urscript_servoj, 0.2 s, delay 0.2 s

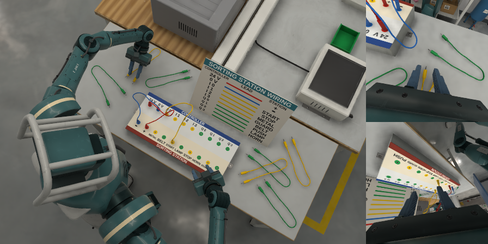R joints 46 81 -65 126 99 -46 -41, 359 -206 186, 17 62 -77, -96 26 0, 50. L joints 73 42 -111 48 122 -96 25, 412 361 61, -61 -29 -74, -43 90 0, 31. Torso joints 473. Base. Camera 179 -304 1511, 18 22 -96, 79 -61 1
servoj([0.8015, 1.4067, -1.1284, 2.2063, 1.7305, -0.8028, -0.7226]) # right
rq_move(140) # right
servoj([1.2747, 0.7300, -1.9301, 0.8323, 2.1363, -1.6731, 0.4399]) # left
rq_move(184) # left
set_torso([0.473])
set_base([0.000, 0.000, 0.0000])

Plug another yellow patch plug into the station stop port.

servoj([0.8015, 1.4058, -1.1282, 2.2053, 1.7308, -0.8032, -0.7230]) # right
servoj([1.2510, 0.7081, -1.9242, 0.7918, 2.1342, -1.6660, 0.4213]) # left
set_base([0.000, 0.000, -0.0003])
